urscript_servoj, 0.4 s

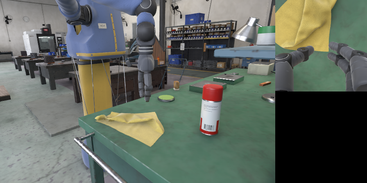R joints 102 33 -124 78 -66 16 -9, 902 -315 954, -2 1 -100, -81 58 2, 36, tips 0 -30 177, 15 28 178, -15 28 178. Torso joints 789. Camera 1411 -821 1175, -72 64 -28, 67 74 -3
servoj([1.7796, 0.5713, -2.1574, 1.3585, -1.1475, 0.2779, -0.1553])
rq_move(195)
set_thumb([0.000, -0.030, 0.177])
set_index([0.015, 0.028, 0.178])
set_middle([-0.015, 0.028, 0.178])
set_torso([0.789])

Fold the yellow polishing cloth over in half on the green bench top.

servoj([1.7729, 0.5253, -2.1635, 1.3230, -1.1315, 0.2966, -0.2235])
set_thumb([0.000, -0.030, 0.176])
